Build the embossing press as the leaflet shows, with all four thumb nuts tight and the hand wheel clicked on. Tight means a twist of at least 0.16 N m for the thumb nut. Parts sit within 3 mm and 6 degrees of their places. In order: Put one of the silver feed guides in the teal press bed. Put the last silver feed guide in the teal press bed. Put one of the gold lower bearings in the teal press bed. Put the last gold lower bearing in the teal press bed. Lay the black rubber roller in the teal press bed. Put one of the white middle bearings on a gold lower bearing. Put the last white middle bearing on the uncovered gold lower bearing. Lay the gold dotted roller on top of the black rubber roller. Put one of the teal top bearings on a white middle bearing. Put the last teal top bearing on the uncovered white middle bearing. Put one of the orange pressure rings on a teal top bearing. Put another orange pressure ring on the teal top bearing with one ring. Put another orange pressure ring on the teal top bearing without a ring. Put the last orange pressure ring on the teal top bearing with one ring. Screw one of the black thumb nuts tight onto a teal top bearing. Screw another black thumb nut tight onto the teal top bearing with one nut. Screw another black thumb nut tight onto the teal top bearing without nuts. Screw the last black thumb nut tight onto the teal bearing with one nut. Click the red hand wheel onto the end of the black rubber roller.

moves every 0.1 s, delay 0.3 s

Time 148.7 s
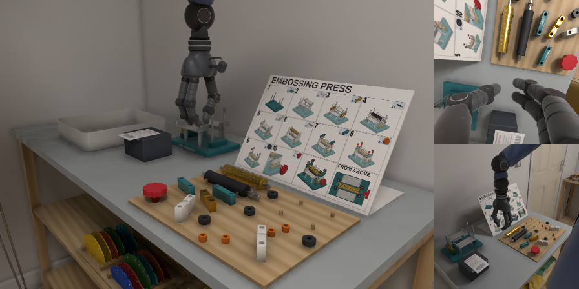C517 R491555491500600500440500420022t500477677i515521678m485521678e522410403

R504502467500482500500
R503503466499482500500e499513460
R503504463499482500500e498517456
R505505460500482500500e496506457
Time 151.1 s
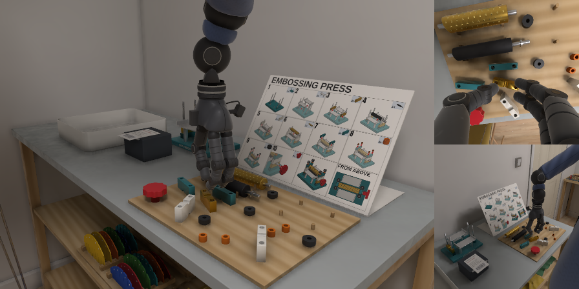C517 R500576439500600500551500414052t500462677i515536679m485536678e517429352

R499513500
R499515500
R498513500
R498509500
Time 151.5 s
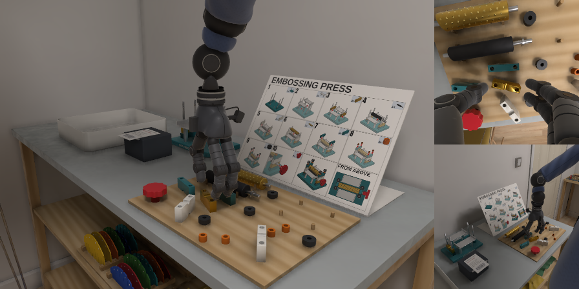C517 R499581439500600500551500414075t500451677i515548678m485548678e517432353

R499505500
hold
hold
hold
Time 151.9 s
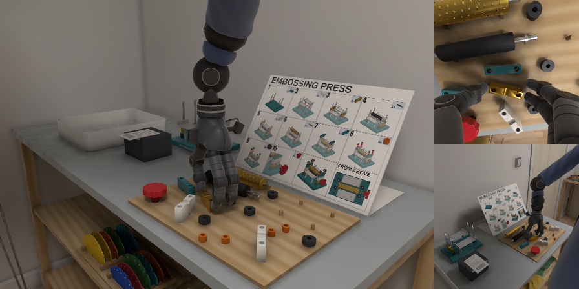C517 R499586439500600500551500414075t500451677i515548678m485548678e517435354

Rt500508500i500492500m500492500
Rt500512500i500488500m500488500
Rt500512500i500488500m500488500
Rt500506498i500497499m500496499
Rt500517495i500492497m500486497
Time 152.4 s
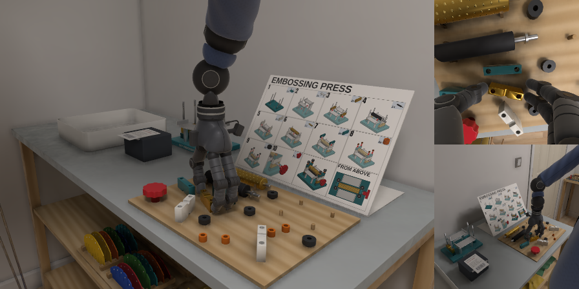C517 R499586439500600500551500414068t500454677i515544678m485544678e517435354

Rt500529491i500484495m500476494
Ri500484496m500474494
Rt500530491i500485496m500466492
Ri500491498m500462491
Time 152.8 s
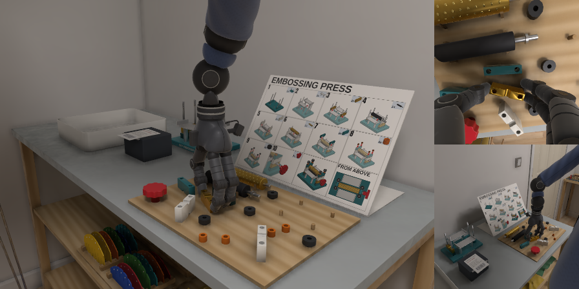C517 R499586439500600500550500414057t500459676i515534677m485545678e517435354

Rt500526492
Rt500523494i500500501m500467494
R499492500t500520495i500504502m500470495
R499480500t500518496i500505502m500471495
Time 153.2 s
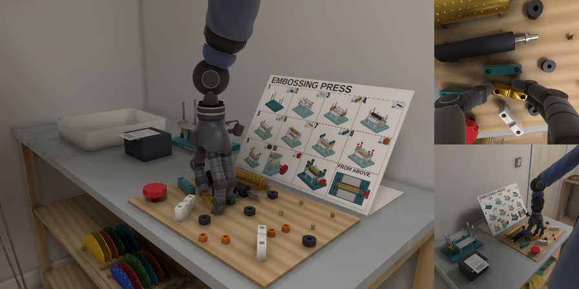C517 R499586439500600500551500414046t500464675i515516672m485548678e517435354

R499471504500504500500t500516496i500505501m500472495e501484495
R498467509500510500500t500515496i500504501m500471495
R499467519499514500500m500469494
R500469532499516500500
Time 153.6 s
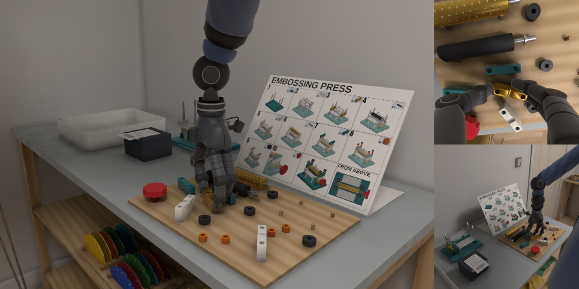C517 R499581439500600500550500413048t500464676i515520674m485549679e517431353

R502473544499516500500
R501477549499514500500t500517496i500499500m500468494
R501481550499512500500e508494547
R501483551499513500500
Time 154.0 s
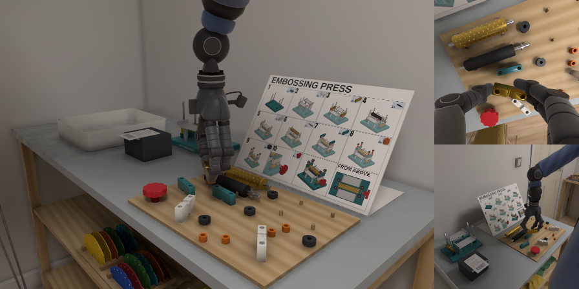C517 R500568450500600500530500404050t500463676i515523675m485548679e520427362

R501484551499513500500
R500484551500514499500i500501500m500471494
R501484550500514499500
R501485551500514500500e499499546
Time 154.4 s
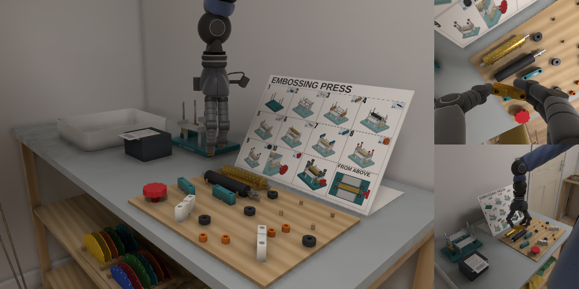C517 R501560473500600499509499400050t500462676i515522675m485547679e522425383

R501485551500514500500e498496544
R500485551500514499500
R500485551500514499500
R501483552500514499500
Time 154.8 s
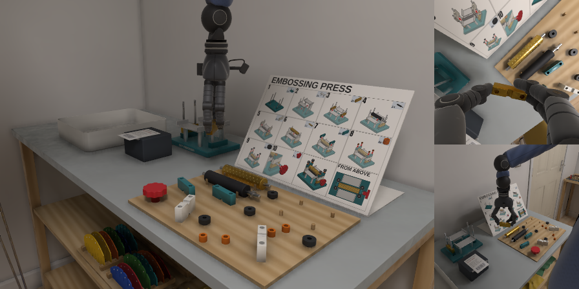C517 R502553498499600499485498401050t500462676i515523675m485547679e522423403

R501485550500513500500
R501486551500511500500e488490547
R501488550500511499500e486483551
R501490550501513499500e486493546
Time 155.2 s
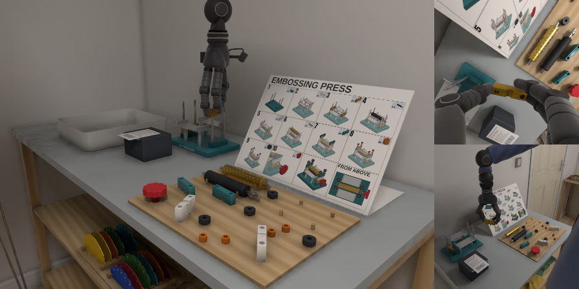C517 R502548518499600498466498406050t500462676i515523675m485547679e519423423

R499499539500514500500e487508535
R500505523500513499500e491513522
R499509509501509499500e496512508
R499504502501504500500
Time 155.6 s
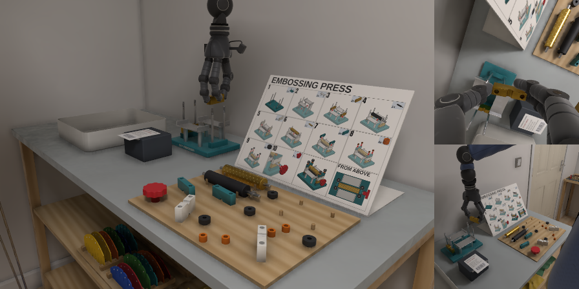C517 R503544542498600498446497416050t500462676i515523675m485547679e512420443

R499499500
hold
hold
R499498500
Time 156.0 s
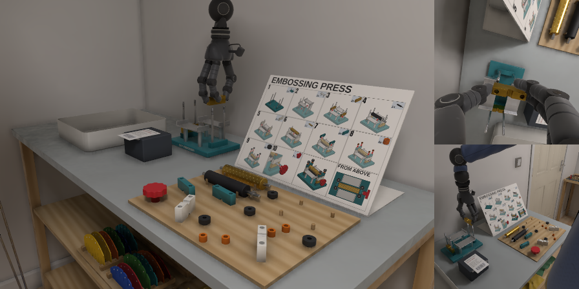C517 R504548544498600498439497421050t500462676i515523675m485547679e511422446

R501500499
R503501498500501499500
R503501498
R501501498
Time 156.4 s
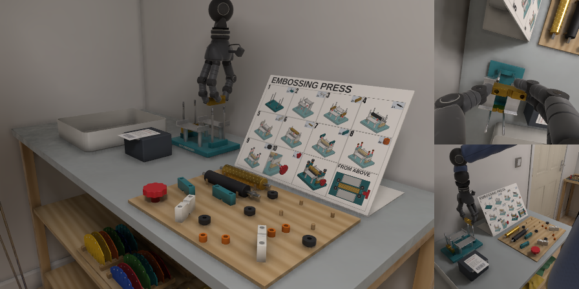C517 R504548545498600498439497421050t500462676i515523675m485547679e512423445

R499503499
R499504500
R499504500
R498503500
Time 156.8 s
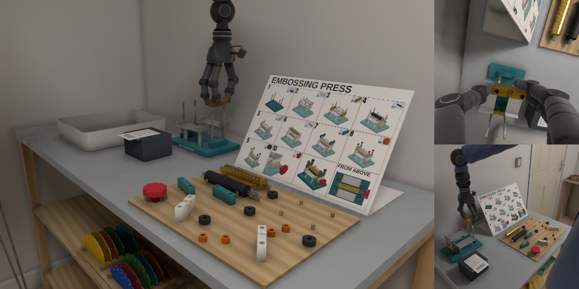C517 R505550544499600498439498421050t500462676i515523675m485547679e512424445

R498503500
R499503500
R499503500
R498503501
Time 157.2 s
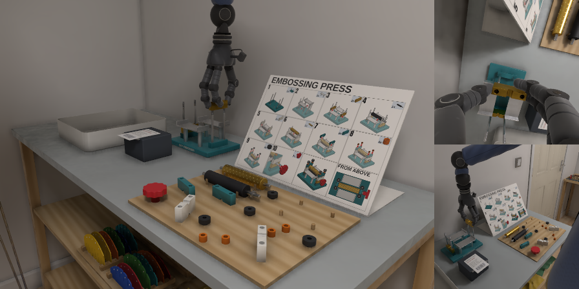C517 R505552544499600498439498421050t500462676i515523675m485547679e511425445

R498504501
R498504500
R498503500
R498501500
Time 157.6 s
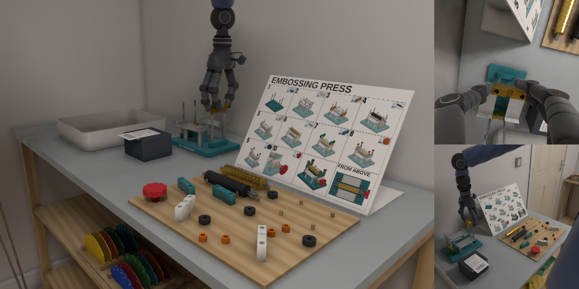C517 R505554544499600498439498421050t500462676i515523675m485547679e511427446

hold
hold
R499510500501500501500
R499523500502500502500
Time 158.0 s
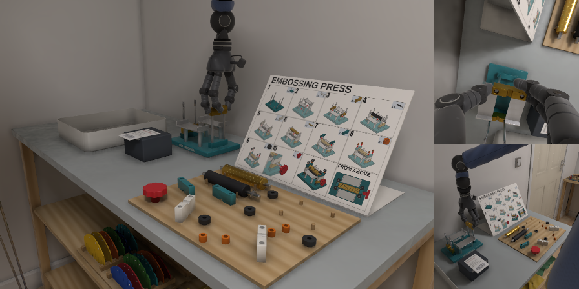C517 R505556544499600498439498421050t500462676i515523675m485547679e511428446

R499528499503500502500
R500526500503500502500
R499526500
R499524500501500501500
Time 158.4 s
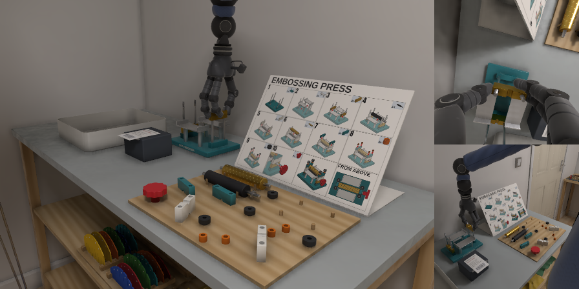C517 R506565544496600501439498421050t500462676i515523675m485547679e511434445

R498519500502500500500
R498514500
R498507500t500517496m500470493
hold
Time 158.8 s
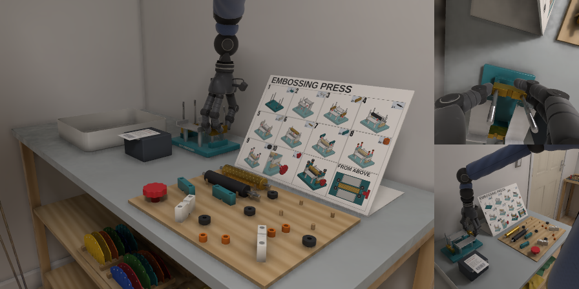C517 R506576544495600502439499421050t500463676i515523675m485547679e510441445

Rm500473494
hold
R499498500m500472494
R498498499499501500500
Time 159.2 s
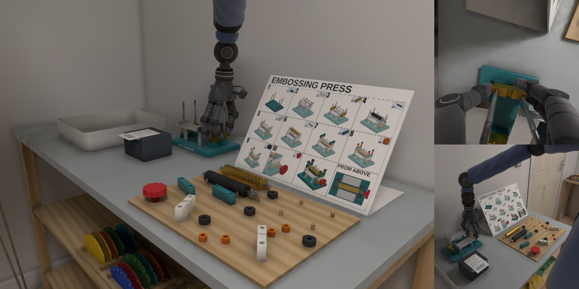C517 R505578544495600503439499421050t500462676i515523675m485547679e509443444

R496498498499503500500t500517496m500470493
R494498497500505500500e501501500
R492498495500506500500
R489498493500507501500t500520495m500473494
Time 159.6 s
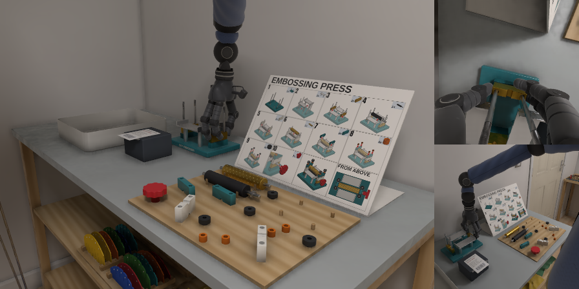C517 R505578543495600503438499422050t500462676i515523675m485547679e509443444

R487498490500509501500t500524494i500498499
R485499489499509501500t500532492i500496499m500476495
R483499488499509501500t500539489i500493498m500476495
R482500488499510501500t500542488i500494498m500476494
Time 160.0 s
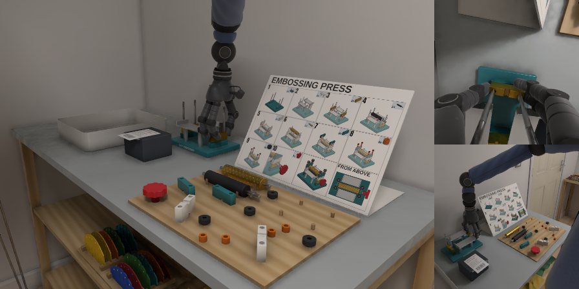C517 R504578542496600504430500428054t500454677i515523675m485540677e511443441

R481500489499510501500
R482500490499509501500
R482500491499508501500
R484500493499506501500
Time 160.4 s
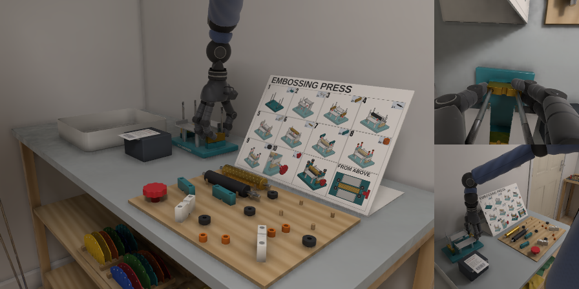C517 R500578539496600505421500439052t500453677i515516673m485538677e512445437

R485500495499505501500t500540488m500476494
R487500496
R489500497499502500500
hold
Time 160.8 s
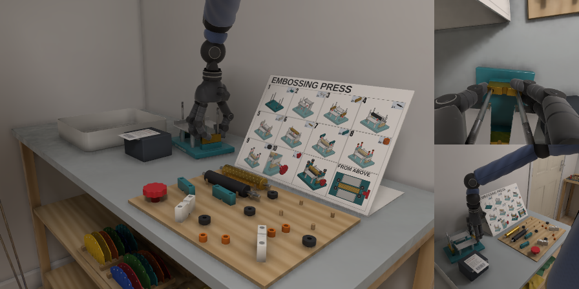C517 R496578536497600505415500447051t500453677i515516672m485538677e513446434

Rt500538489i500501501m500476494
hold
Rt500537490m500477495
R492500499499499501500t500528493m500483496
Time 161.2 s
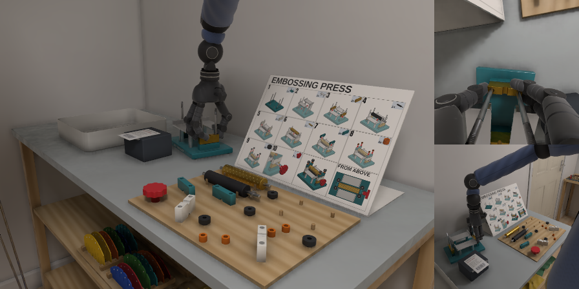C517 R495578536497600505414500450051t500454677i515516673m485538678e512447434

R496500499499496501500t500510499m500494499
R500500500500492500500t500499500m500501500
R504500501500490500500t500498500i500502500m500501500
R507496501499491500500t500496500i500504500m500502500
R506480500499494500500t500495500i500505500m500502500
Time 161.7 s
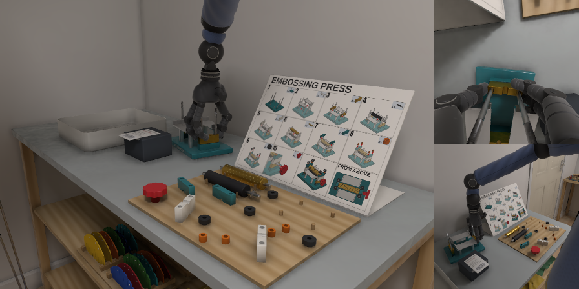C517 R495578536496600505417499444053t500453677i515517673m485540678e512446435

R502463500t500491500i500523504m500508500
R500451500t500495500i500527504e506471496
R499449499500499500500t500499499i500524503m500506500e506469496
R499459497500494500500t500503499i500513501m500501500
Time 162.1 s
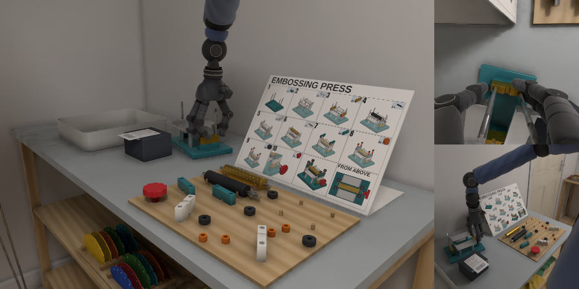C517 R497570537495600504423499437065t500447677i515525675m485545678e514441435

R499473491499488500500i500506501
R500484481499484500500i500503500
R502491469499482499500i500502500
R502497458499483499500
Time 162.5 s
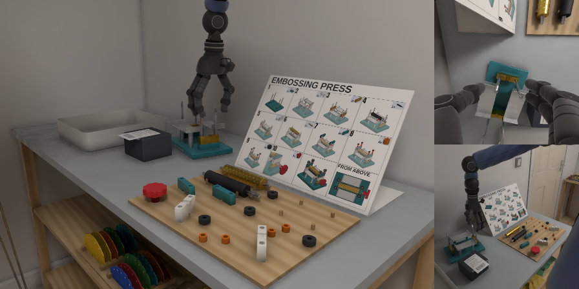C517 R498554535496600504427500432080t500447676i515548678m485551678e516429432

R503500451499484500500
R502503449499485500500
R502505449500485500500e506496460
R502506451500483500500
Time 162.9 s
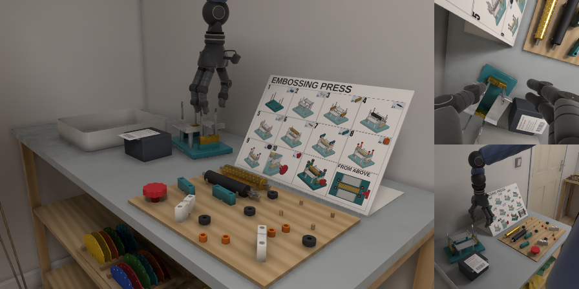C517 R499551520497600502447500415080t500447676i515550678m485550678e520424417

R502506452499482500500
R502507451499483499500
R503505452500483499500
R503505450500483500500
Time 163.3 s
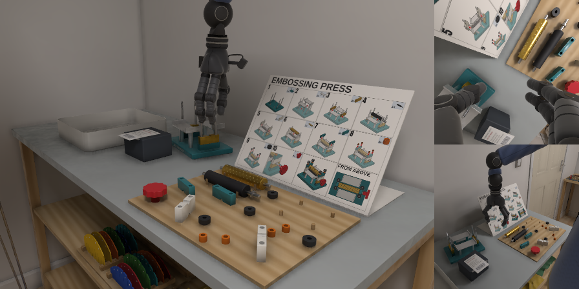C517 R501553497497600501471500404080t500448676i515550678m485550678e522422398

R502505450499483500500e498498456
R502507450500484499500e496497457
R502509451500484499500
R502512455500483500500
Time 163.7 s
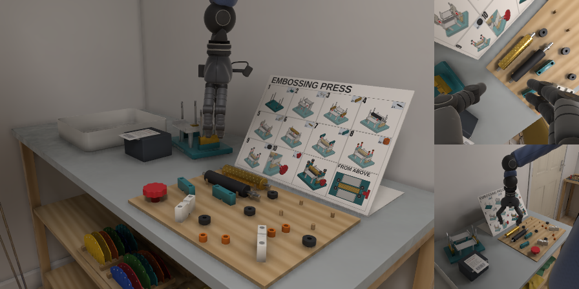C517 R503557472498600500501500400080t500448676i515550678m485550678e522421378

R502517460500483500500
R501519469500483499500
R500522478500483499500
R500524489500486499500e499509497
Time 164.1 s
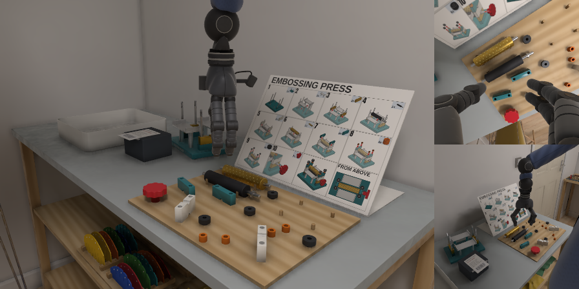C517 R504562454499600500523501403080t500448676i515550678m485550678e519422360

R499525495500491500500
R498515499500496500500
hold
R499498500500500499500
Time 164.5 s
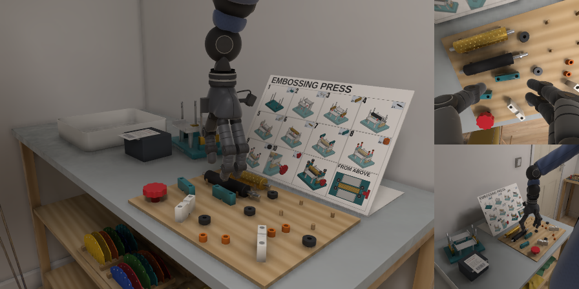C517 R505574445499600500546500411080t500448676i515550678m485550678e519426358

hold
R498500500
R499507500t500505500i500497500m500497500
R499515500500499500500t500502500i500498500m500498500
